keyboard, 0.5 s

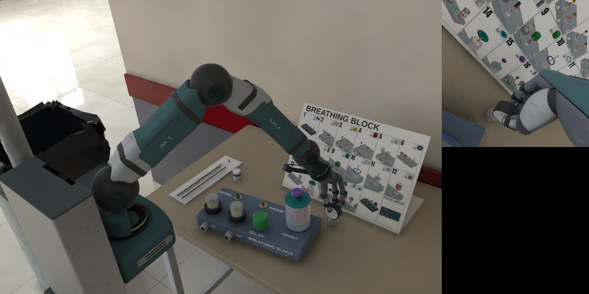R 233 922 1036, 4 96 -29, 74 17 65, 15, tips 15 31 124, 22 61 125, 4 61 126. Base. Camera 996, -6 54 84, 99 12 0

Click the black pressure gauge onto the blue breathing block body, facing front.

> a6 r56 w5 q1 x15
